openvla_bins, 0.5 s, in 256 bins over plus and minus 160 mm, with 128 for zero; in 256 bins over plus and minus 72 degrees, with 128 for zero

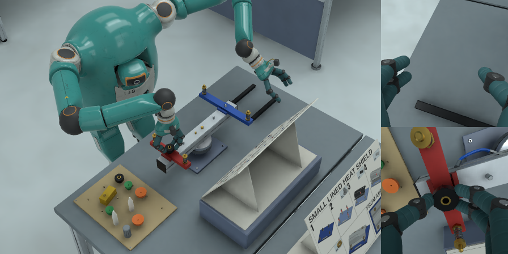R -76 71 1869, 3 69 73, 83 -42 36, 24, tips 0 -21 145, 12 20 146, -12 21 146. L 372 -148 2134, 68 69 24, -46 66 -59, 90, tips 0 54 146, 12 -53 147, -12 -53 146. Base. Camera 1560, -3 -69 -73

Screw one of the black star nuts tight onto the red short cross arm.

128 128 128 127 96 94 79 128 112 131 128 141 130 128 142 130 128 128 128 128 128 128 182 128 128 128 128 128 128 128 128 128 128 128 128
